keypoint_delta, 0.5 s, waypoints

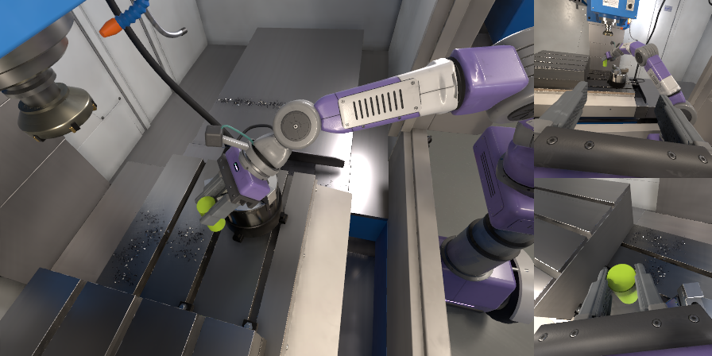R -149 408 238, -76 59 -29, -35 1 94, 34. L 698 202 11, -91 7 40, 41 4 91, 94. Camera 639, -8 80 59, 100 10 0

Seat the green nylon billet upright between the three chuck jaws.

R542488595484499529500499514 L500500500
